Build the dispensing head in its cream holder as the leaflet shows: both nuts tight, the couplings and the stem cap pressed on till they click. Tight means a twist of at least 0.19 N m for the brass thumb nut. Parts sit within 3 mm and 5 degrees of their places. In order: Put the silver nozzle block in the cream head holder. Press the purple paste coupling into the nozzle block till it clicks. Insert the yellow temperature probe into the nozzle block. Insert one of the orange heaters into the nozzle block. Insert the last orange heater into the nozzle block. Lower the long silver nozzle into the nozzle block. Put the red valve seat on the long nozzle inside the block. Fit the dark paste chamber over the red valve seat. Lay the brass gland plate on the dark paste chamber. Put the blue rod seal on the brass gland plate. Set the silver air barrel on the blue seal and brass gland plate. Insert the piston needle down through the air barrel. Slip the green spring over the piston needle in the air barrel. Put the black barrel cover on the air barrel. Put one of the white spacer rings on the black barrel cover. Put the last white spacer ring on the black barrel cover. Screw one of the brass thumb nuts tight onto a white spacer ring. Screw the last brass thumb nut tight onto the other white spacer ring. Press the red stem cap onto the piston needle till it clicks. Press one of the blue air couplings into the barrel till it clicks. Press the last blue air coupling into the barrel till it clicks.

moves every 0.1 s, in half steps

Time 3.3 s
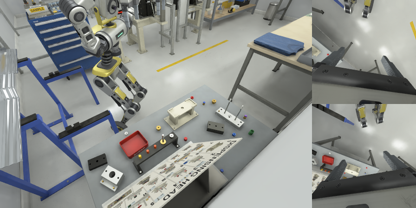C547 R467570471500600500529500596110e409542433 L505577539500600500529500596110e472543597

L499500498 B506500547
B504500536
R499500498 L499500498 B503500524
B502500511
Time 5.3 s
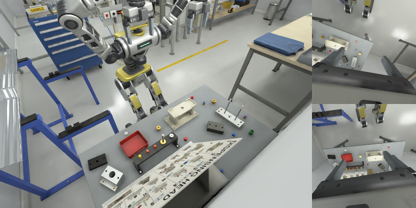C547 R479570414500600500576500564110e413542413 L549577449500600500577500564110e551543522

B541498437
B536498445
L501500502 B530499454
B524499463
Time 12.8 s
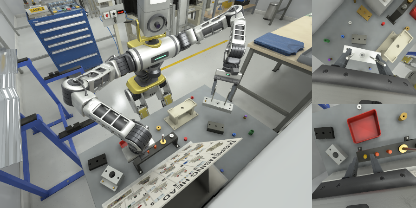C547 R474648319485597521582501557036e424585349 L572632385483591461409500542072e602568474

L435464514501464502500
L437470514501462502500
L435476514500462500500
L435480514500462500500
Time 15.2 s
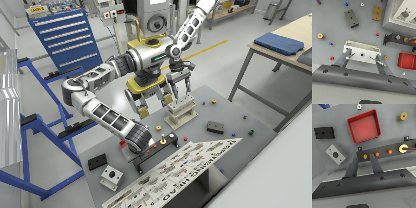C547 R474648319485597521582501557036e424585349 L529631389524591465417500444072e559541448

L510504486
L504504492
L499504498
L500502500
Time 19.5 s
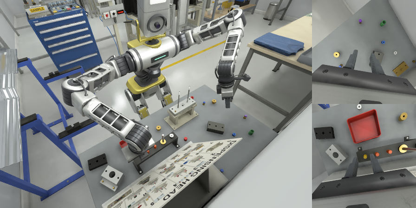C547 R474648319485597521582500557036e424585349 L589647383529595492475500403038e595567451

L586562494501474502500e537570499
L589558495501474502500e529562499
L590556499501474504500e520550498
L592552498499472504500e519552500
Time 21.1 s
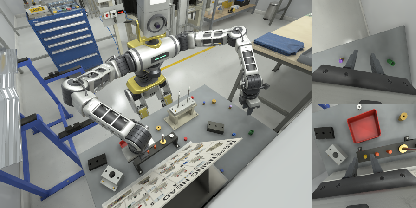C547 R474648319485597521582500557036e424585349 L619664385526597502508500400038e604588453

L457504558
L453514563
L456512560e518510549
L466508546e515514539
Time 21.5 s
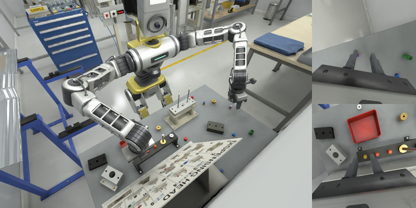C547 R474648319485597521582500557036e424585349 L609665399526596502508500400038e607587463

L478506530501500502500
L490504514
hold
hold
L500500500
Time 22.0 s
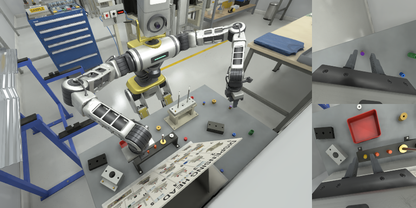C547 R474648319485597521582500557036e424585349 L607666402526597502508500400038e608588467

L500504500
L499520503
L497536503
L497540503
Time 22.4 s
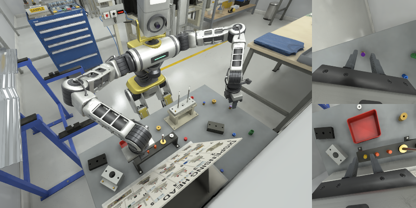C547 R474648319485597521582501557036e424585349 L607670402525597502508500400038e609589466

L499536503
L499522503
hold
L500500500
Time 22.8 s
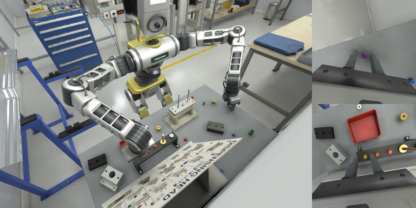C547 R474648319485597521582500557036e424585349 L606675403526597502508500400038e609592465

hold
L500500500500500500462
hold
hold
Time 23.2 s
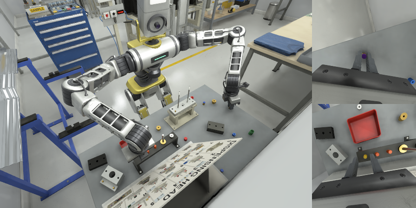C547 R474648319485597521582500557036e424585349 L606675403526597502508500400014e609592465

hold
L499496498
L493476498
L482454497
L459440496
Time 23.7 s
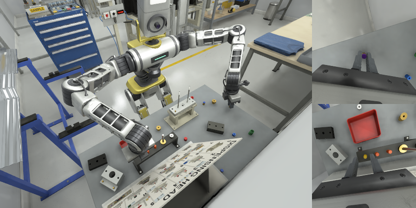C547 R474648319485597521582500557036e424585349 L605670402526597502508500400014e609590466

L435434493e487460485
L422434485
L417438478
L417446470
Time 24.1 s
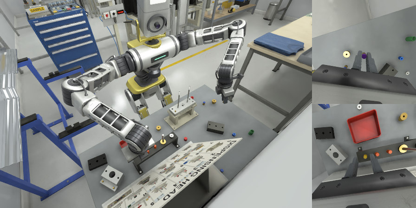C547 R474648319485597521582501557036e424585349 L591658400526597502508500400014e605582460

L415450464
L415454458
L416456453e452468435
L416458453
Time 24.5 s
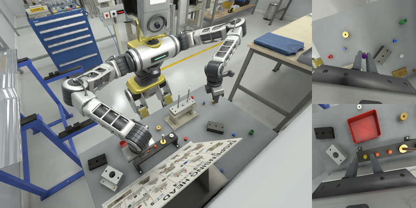C547 R474648319485597521582501557036e424585349 L571646390526597502508500400014e597575447

L414458454
L416458453
L416458453
L415458456
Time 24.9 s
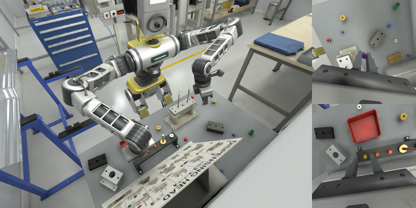C547 R474648319485597521582501557036e424585349 L556638381526597502508500400014e584571433

L412460461
L408466468
L403474478
L399482492
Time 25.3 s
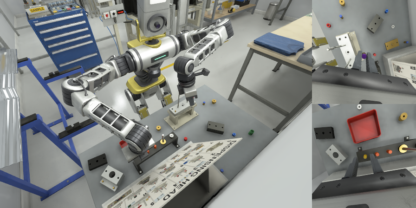C547 R474648319485597521582501557036e424585349 L534629373526597502508500400014e569568424

L396490504
L399506513
L414522519
L466550517
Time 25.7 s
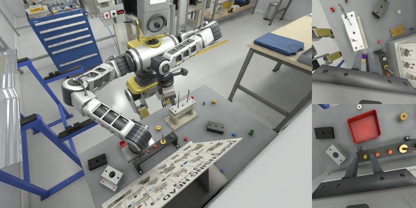C547 R474648319485597521582501557036e424585349 L513630375526597502508500400014e554568418

L517568514
L540562508
L535542504
L520520502
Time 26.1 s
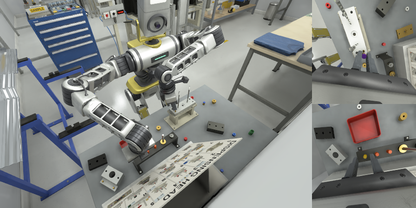C547 R474648319485597521582501557036e424585349 L517642377525597502508500400014e560572417

hold
hold
hold
L500506500
L500512500
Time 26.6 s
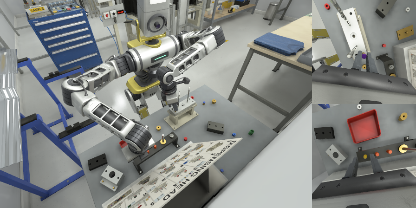C547 R474648319485597521582500557036e424585349 L518643377526597502508500400014e560573417

L500514500
L500512500
L500512500
L500510500
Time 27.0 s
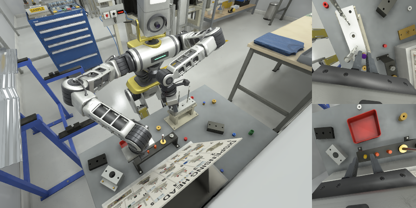C547 R474648319485597521582501557036e424585349 L518646377526597502508500400014e560574417

L500508500
L500508500
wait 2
L500512500
L500518500
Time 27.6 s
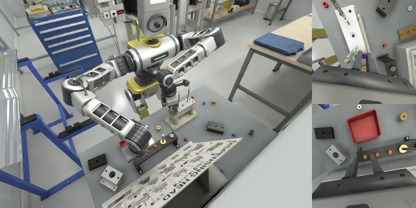C547 R474648319485597521582501557036e424585349 L518646377526597502508500400014e560574417

L500520500
L502520499
L502518499
L500512500
L500508500
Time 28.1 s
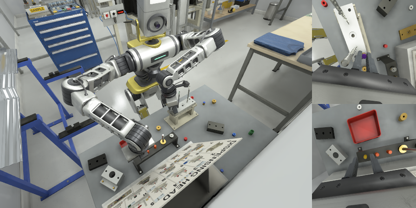C547 R474648319485597521582501557036e424585349 L519648377526597502508500400014e560575416

L500504500
L500502500
R500500500
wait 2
L500498500500500500509
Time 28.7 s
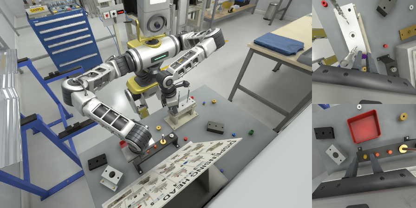C547 R474648319485597521582501557036e424585349 L519648377526597502508500400014e560575417

L500494500
L500494500500500500509
L500494500500500500509
hold
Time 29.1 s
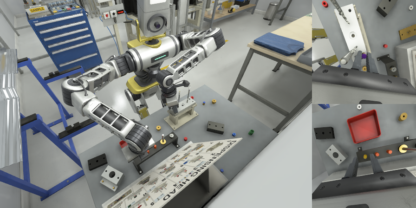C547 R474648319485597521582500557036e424585349 L519647377526597502508500400015e560574417

L500498500500500500509
hold
L500498500500500500509
hold
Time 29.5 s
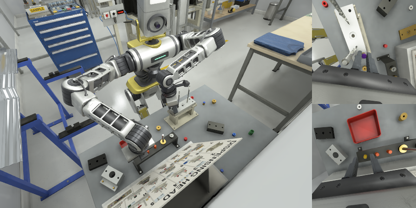C547 R474648319485597521582500557036e424585349 L518647377525597502508500400015e560574417

hold
L500500500500500500510
L500500500500500500509
hold
hold
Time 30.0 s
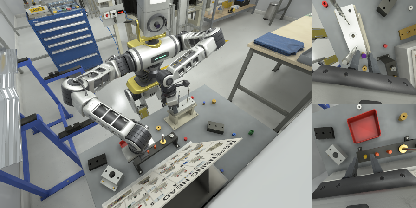C547 R474648319485597521582500557036e424585349 L519647377525597502508500400024e561574417

L500490500
L500472500
L500446500499506498500
L500422500499516498500
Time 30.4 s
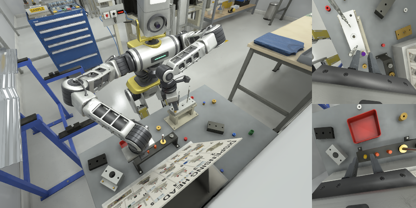C547 R474648319485597521582500557036e424585349 L518641377526597502506500400024e560572418

L507410496499526496500
L517410493500532494500
L527426487500534494500
L537448484498536494500
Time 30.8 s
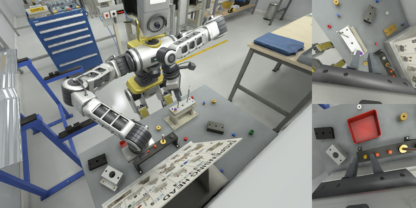C547 R474648319485597521582500557036e424585349 L522623375529596495484500401024e562564423

L546468481496536493500
L552480479496538493500
L553488477498538492500
L555496476498536494500
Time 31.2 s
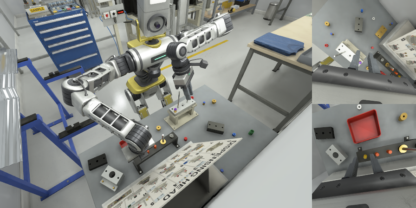C547 R474648319485597521582500557036e424585349 L532617371531594485458499409024e569563428

L555500476496536495500
L556504478496536495500
L555506481496536493500
L554510485496538493500
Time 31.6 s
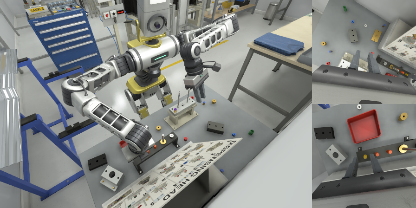C547 R474648319485597521582500557036e424585349 L546618366529592473432499426024e579566432

L555514489494538495500
L554520493494536495500
L554526498494536495500
L552532505496536495500
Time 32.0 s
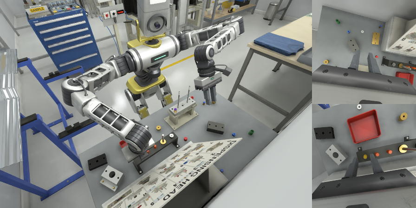C547 R474648319485597521582500557036e424585349 L557623365523590462415500448024e590571440

L551538509495536497540
L552542513493536498540
L551546515493536498540
L549546516493536498540e542538560
